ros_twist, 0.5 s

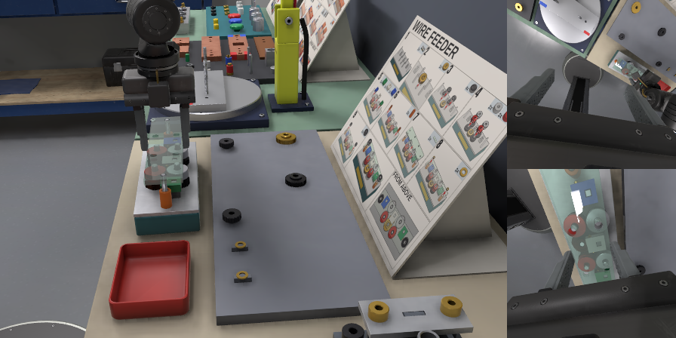R 376 -260 107, 0 0 -100, 96 -27 0, 57. L 457 -10 447, 0 0 -100, 0 -100 0, 110. Camera 196 -1110 504, 33 82 -47, 93 -38 -2

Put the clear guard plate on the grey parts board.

right_twist: {linear: {x: 0.000, y: 0.001, z: 0.019}, angular: {x: 0.00, y: 0.00, z: 0.00}}
right_gripper: {position: 0.053}
left_twist: {linear: {x: 0.000, y: 0.000, z: 0.000}, angular: {x: 0.00, y: 0.00, z: 0.00}}
left_gripper: {position: 0.110}
